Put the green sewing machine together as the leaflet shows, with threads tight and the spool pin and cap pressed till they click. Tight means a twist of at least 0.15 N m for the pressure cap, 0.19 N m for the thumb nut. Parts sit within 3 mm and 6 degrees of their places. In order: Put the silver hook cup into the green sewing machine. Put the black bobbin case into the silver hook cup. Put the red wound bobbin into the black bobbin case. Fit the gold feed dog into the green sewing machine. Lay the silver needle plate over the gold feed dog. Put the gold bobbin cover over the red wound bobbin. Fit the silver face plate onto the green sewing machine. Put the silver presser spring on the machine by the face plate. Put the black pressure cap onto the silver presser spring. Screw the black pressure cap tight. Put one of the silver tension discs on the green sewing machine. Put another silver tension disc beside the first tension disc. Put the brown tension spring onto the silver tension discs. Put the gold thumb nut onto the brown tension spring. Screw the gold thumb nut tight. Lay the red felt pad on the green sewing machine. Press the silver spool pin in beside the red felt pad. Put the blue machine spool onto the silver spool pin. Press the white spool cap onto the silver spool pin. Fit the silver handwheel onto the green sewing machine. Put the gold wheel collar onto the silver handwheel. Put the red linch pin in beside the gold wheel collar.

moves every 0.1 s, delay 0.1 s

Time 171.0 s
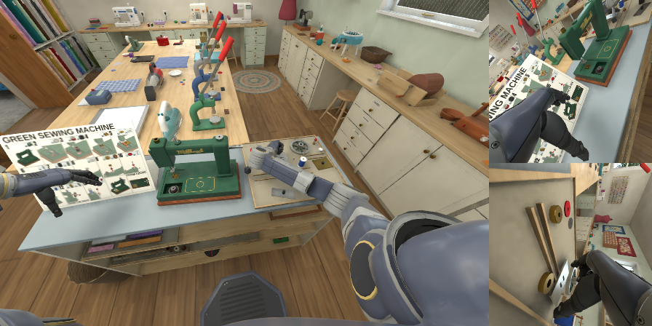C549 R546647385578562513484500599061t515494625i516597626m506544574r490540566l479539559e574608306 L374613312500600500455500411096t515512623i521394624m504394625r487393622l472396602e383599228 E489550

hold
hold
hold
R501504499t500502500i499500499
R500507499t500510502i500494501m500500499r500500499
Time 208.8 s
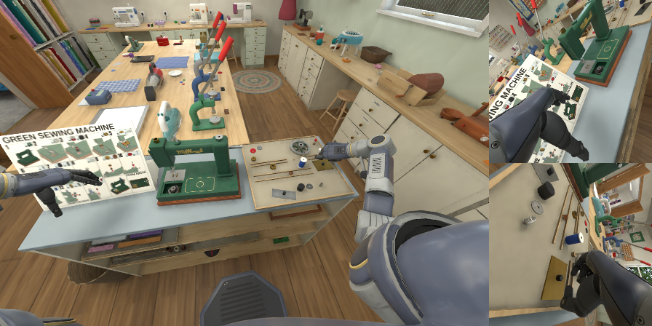C549 R598647380510588547402500520012t517528606i518566607m506543574r490540565l479539559e590614286 L374612312500600500455500411096t515512623i521394624m504394625r487393622l472396602e383599228 E489550

R500503499
R500506499
R501506499
R501506499
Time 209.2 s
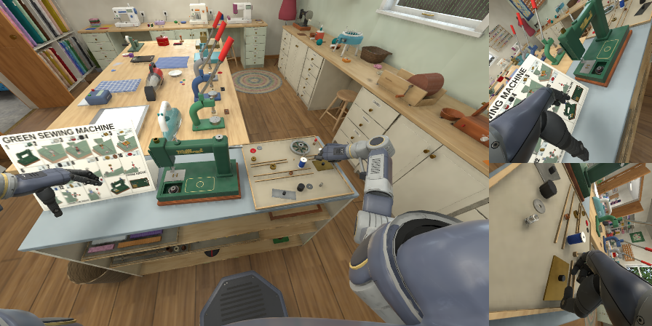C549 R598649380510588547402500520014t517527606i517568608m506543575r490540566l479539559e589614286 L374612312500600500455500411096t515512623i521394624m504394625r487393622l472396602e383599228 E489550

R501507499
R500506499
hold
hold
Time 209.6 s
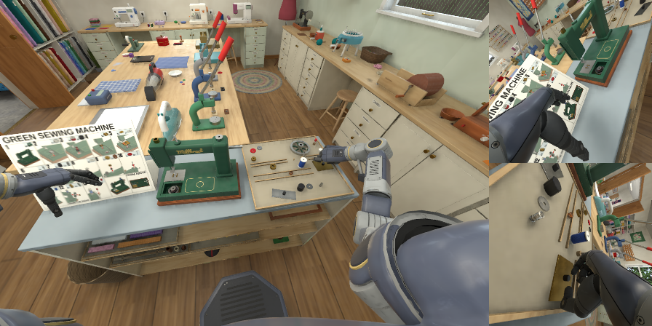C549 R598652380510588547402500520014t517527606i517568608m506543575r490540566l479539559e589615286 L374612312500600500455500411096t515512623i521394624m504394625r487393622l472396602e383599228 E489550

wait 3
R499500496
R498501494
R498502495
R499503498
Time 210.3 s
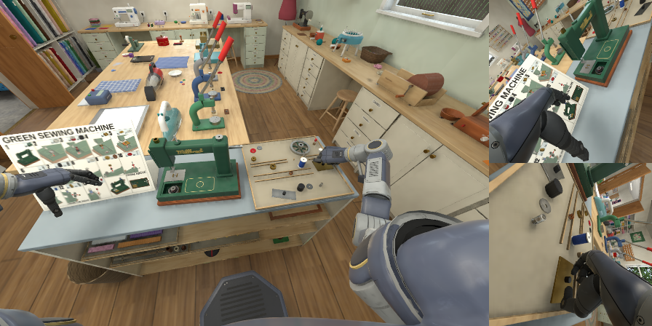C549 R597652379510588547402500520014t517527606i517568608m506543575r490540566l479539559e588616285 L374612312500600500455500411096t515512623i521394624m504394625r487393622l472396602e383599228 E489550

R500502499
hold
R500500499
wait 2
R501500499
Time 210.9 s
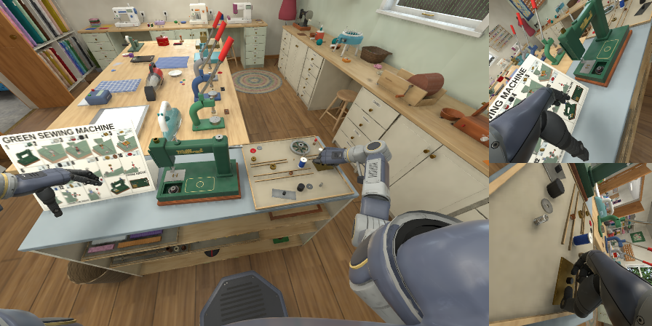C549 R597653379510588547402500520014t517527606i517568608m506543575r490540566l479539559e588616285 L374612312500600500455500411096t515512623i521394624m504394625r487393622l472396602e383599228 E489550

R501501499
hold
hold
Rt501505500i501495500
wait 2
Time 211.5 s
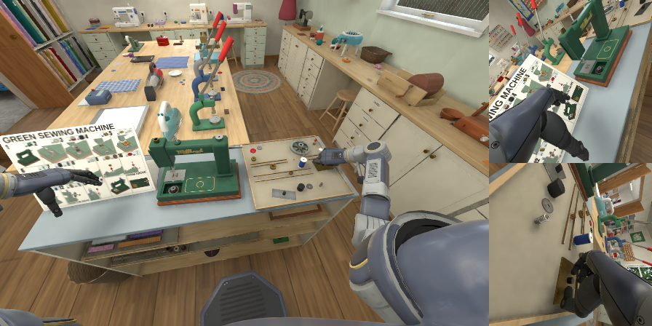C549 R597653379510588547402500520013t517528606i517567608m506543575r490540566l479539559e588616285 L374612312500600500455500411096t515512623i521394624m504394625r487393622l472396602e383599229 E489550

Rt500502500i500495500
hold
Rt500501500i500496500
Rt500502500i501496500
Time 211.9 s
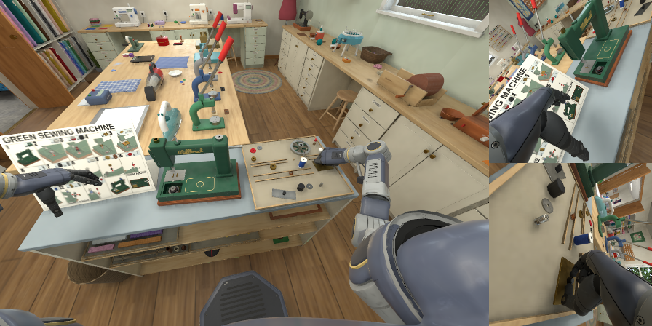C549 R597653379510588547402500520004t518532606i518560607m507543575r490540566l479539559e588616285 L374612312500600500455500411096t515512623i521394624m504394625r487393622l472396602e383599229 E489550

Rt500503500i501496500
Rt500503500i500501500
Rt500500499i500499499
Rt500504498i500495498m500500497r500500498l500500498
Rt501506496i501491496r500500497
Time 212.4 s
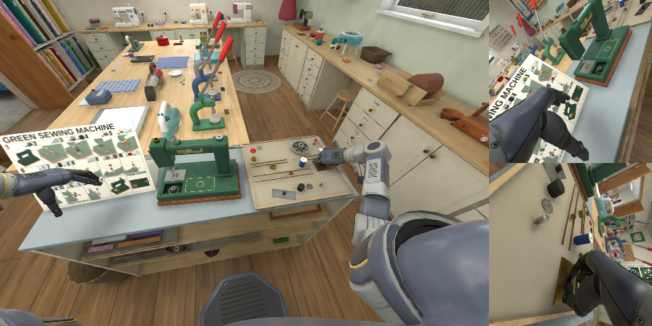C549 R597653379510588547402500520002t517534606i518559607m507543574r490540565l479539559e588616285 L374612312500600500455500411096t515512623i521394624m504394625r487393622l472396602e383599229 E489550

Rt501508496m500500497l501500497
R501499499t501507496m500500497r500500497
R501496500t500504498i501496498m500500497r500500497l501501497
R501492499t500502499i500497499m500500497
R500489498m500500497r500500497l500500498
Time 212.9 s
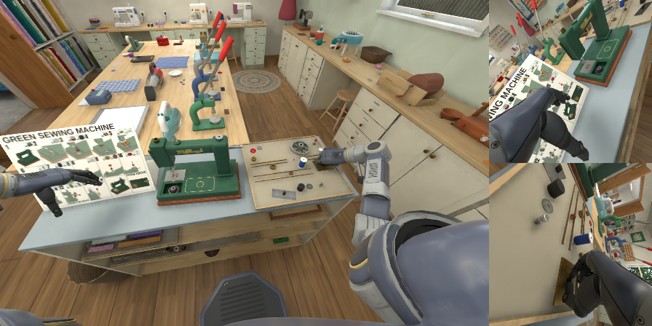C549 R597653379510588547402500520001t518535605i518558607m507543570r490540562l479539556e588616285 L374612312500600500455500411096t515512623i521394624m504394625r487393622l472396602e383599228 E489550

R500491498m500500497l500500498
R499494498t500504499i501495498m500500497r500501497
Rt500505498m500500497l500501498
Rt500506498i501494497
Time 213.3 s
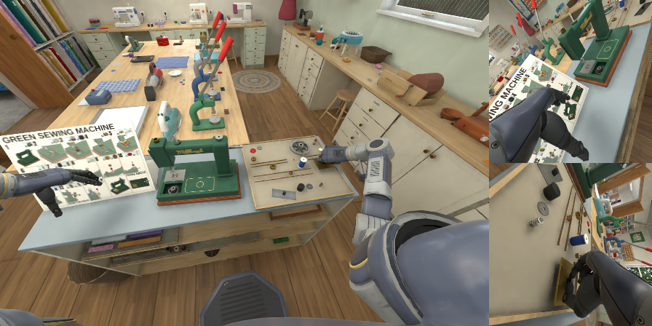C549 R597650379510588547402500520001t518534606i518558608m507543566r490540559l479540553e588616285 L374612312500600500455500411096t515512623i521394624m504394625r487393622l472396602e383599228 E489550

Ri501493496m500501498r500501499l500501499
Rt501508497i502492496r500501499l500501499
Rt501508496i502491495m500501499
Rt501509496m500501499r499501499
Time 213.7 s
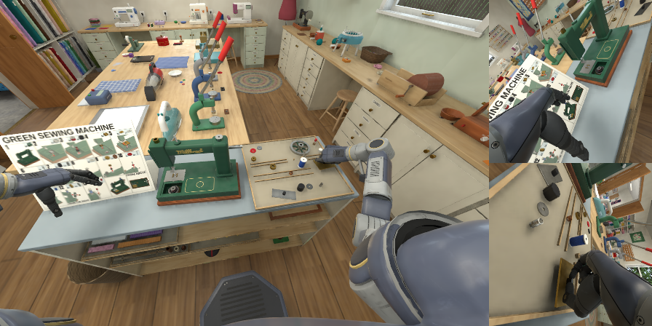C549 R597650378510588547402500520001t517535606i518557608m507544563r490542557l479541552e588616285 L374612312500600500455500411096t515512623i521394624m504394625r487393622l472396602e383599228 E489550

hold
R500497498
R500493495
R499488490
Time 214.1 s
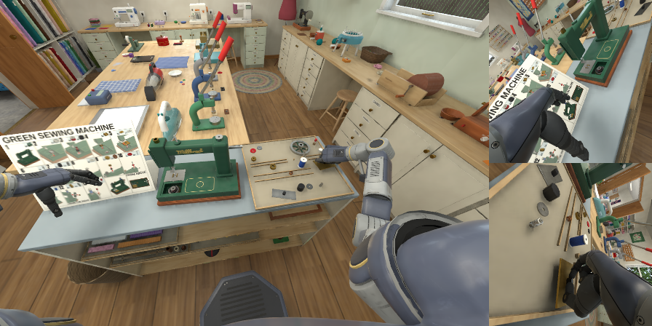C549 R597649378510588547402500520002t517535606i519557608m507545563r490543556l478541551e588616284 L374612312500600500455500411096t515512623i521394624m504394625r487393622l472396602e383599228 E489550

R498483486
R492481483500501500500
R481481480
R469484478501501501500
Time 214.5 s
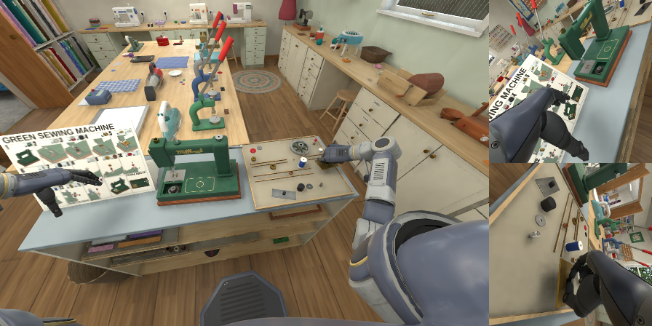C549 R594642372510588547402500521002t517535606i519557608m507545563r490543556l478541551e586620279 L374612312500600500455500411096t515512623i521394624m504394625r487393622l472396602e383599228 E489550

R458488476501502501500
R452490476501502501500
R451490478501502501500e477515480
R451491479501502501500
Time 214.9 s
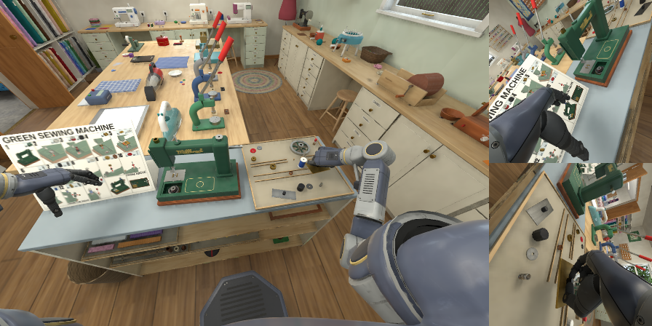C549 R578637363511587548403499523002t517535606i519557608m507545563r490543556l478541551e578626273 L374612312500600500455500411096t515512623i521394624m504394625r487393622l472396602e383599228 E489550

R450494480501502501500
R448496481
R448496483500501501500
R449495486501501501500
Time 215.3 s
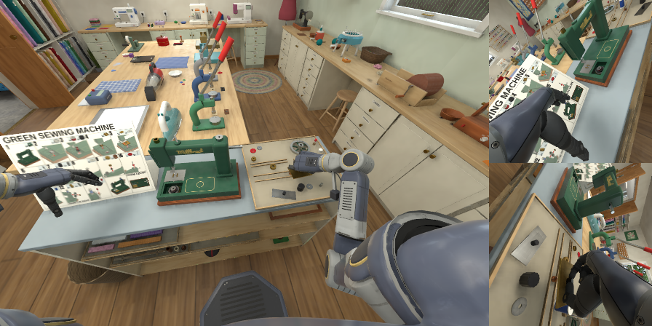C549 R553635354511586549403498526002t517535606i519557608m507545563r490543556l478541551e564633263 L374613312500600500455500411096t515512623i521394624m504394625r487393622l472396602e383599229 E489550

R451496487501501501500
R451497487501501501500
R450498488501501501500
R450498488501502501500
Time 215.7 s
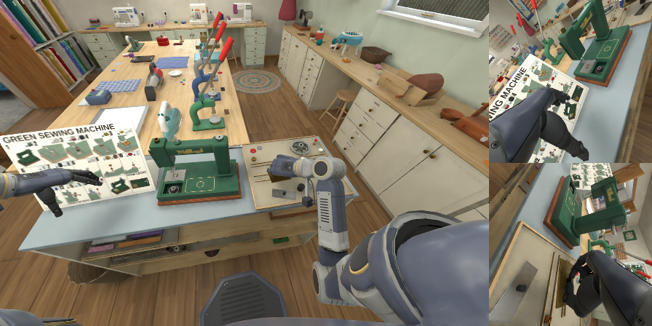C549 R531633349511586550404497528001t517535606i519557608m507545563r490543556l478541551e558634258 L374613312500600500455500411096t515512623i521394624m504394625r487393622l472396602e383599229 E489550

R450497488
R449498488501501501500
R449500489501501501500
R448501490501501501500e505498520
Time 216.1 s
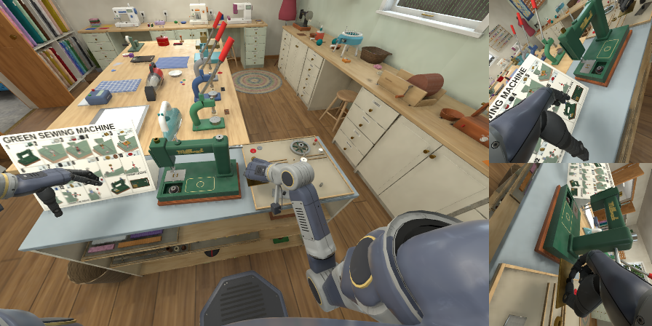C549 R511633345512586550405496530001t517535606i519557608m507545563r490543556l478541551e557634259 L374613313500600500455500411096t515512623i521394624m504394625r487393622l472396602e383599229 E489550

R449500490501501501500e505496529
R449500490501501501500e500493535
R446501491501501501500t502509496e493490540
R445501492501501502500e485488543
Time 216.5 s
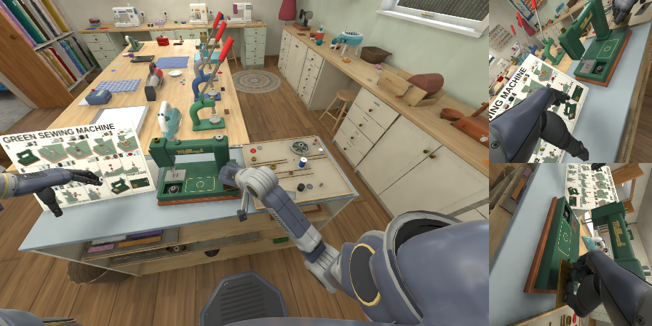C549 R484634341513585551405495532001t517535606i519557608m507545563r490543556l478541551e557631276 L374613313500600500455500411096t515512623i521394624m504394625r487393622l472396602e383599229 E489550

R447500493e478486540
R448501494500501501500
R448503493501501501500
R448504495501501501500
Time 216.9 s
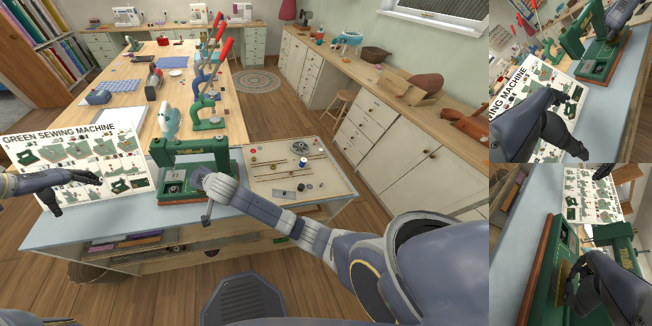C549 R460635338513585552406494533001t518535607i519557608m507545563r490543556l478541551e545624291 L374613312500600500455500411096t515512623i521394624m504394625r487393622l472396602e383599228 E489550

R448503499500501501500
R453503504
R462503507
R472503508
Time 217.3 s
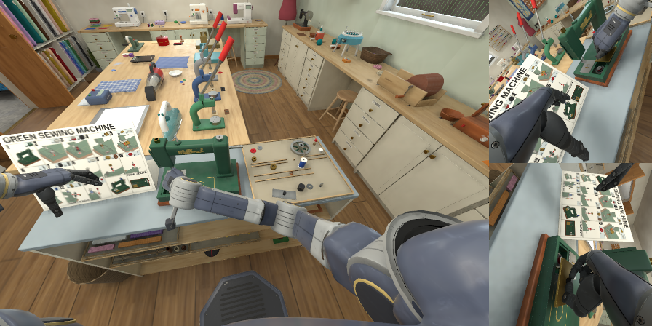C549 R440636338513584552406494534001t518535607i519557608m507545563r490543556l478541551e532618298 L374613312500600500455500411096t515512623i521394624m504394625r487393622l472396602e384599228 E489550

R480504505
R488505503500500501500
R495505502
R499504501
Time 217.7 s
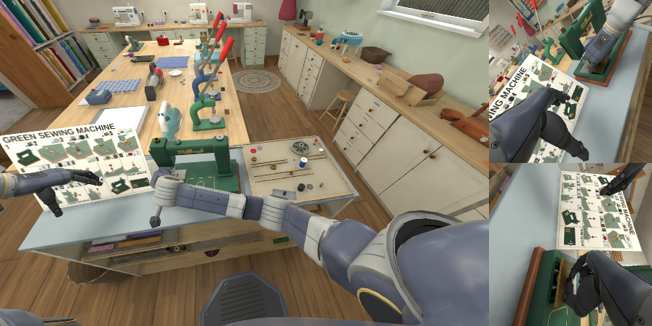C549 R429639340513584552406493534001t518535607i519557608m507545563r490543556l478541551e524613299 L374613312500600500455500411096t515512623i521394624m504394625r487393622l472396602e384599228 E489550

hold
hold
hold
hold
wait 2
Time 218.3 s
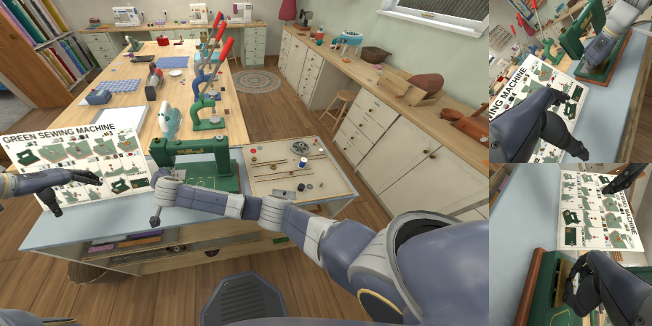C549 R429640341513585552406493534001t518535607i519557608m507545563r490543556l478541551e524613299 L374613312500600500455500411096t515512623i521394624m504394625r487393622l472396602e384599228 E489550

hold
R503499499
hold
hold
R501498499
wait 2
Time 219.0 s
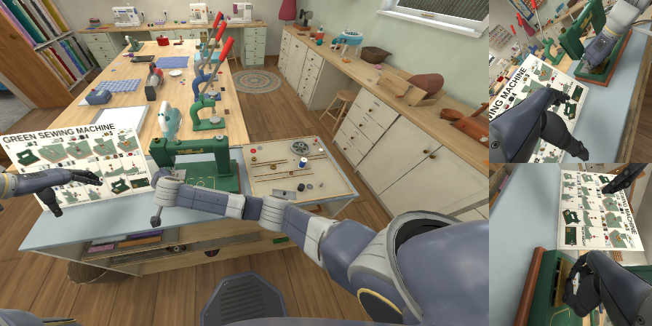C549 R429640341513585552406493534001t518535607i519557608m507545563r490543556l478541551e524613299 L374613312500600500455500411096t515512623i521394624m504394625r487393622l472396602e384599228 E489550

R500500498
R499500498500499500500
hold
R501499499
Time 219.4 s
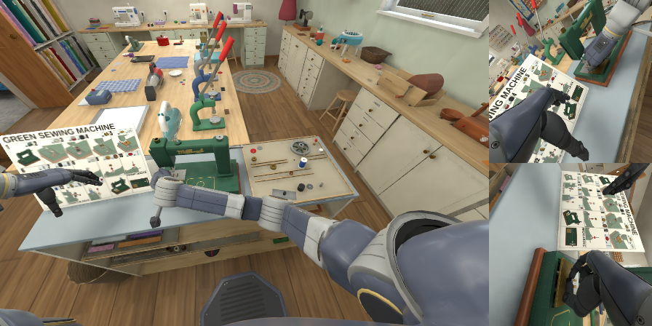C549 R429640340512584552406493534001t518535607i519557608m507545563r490543556l478541551e524613299 L374613312500600500455500411096t515512623i521394624m504394625r487393622l472396602e384599228 E489550

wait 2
R501500499
R501502499
hold
R502501499
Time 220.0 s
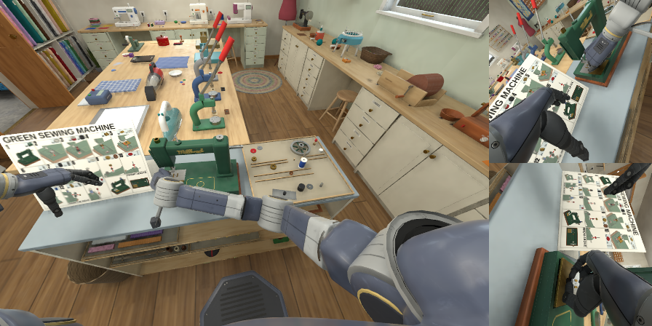C549 R429641340512585552406493534001t518535607i519557608m507545563r490543556l478541551e524613299 L374613312500600500455500411096t515512623i521394624m504394625r487393622l472396602e384599228 E489550

R502500500
R502501500
hold
hold
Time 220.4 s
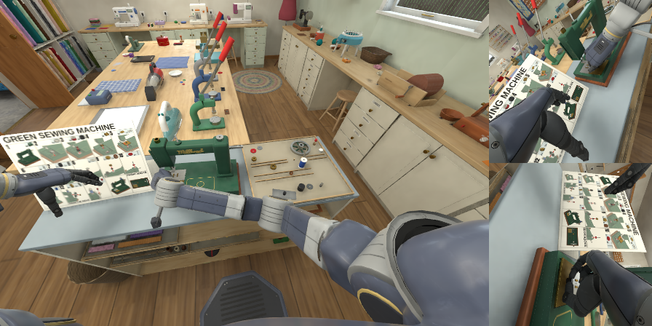C549 R429642341512585552406493534001t518535607i519557608m507545563r490543556l478541551e524614299 L374613312500600500455500411096t515512623i521394624m504394625r487393622l472396602e384599229 E489550

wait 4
R502500499
R502501499
R503502499
hold
R502501500
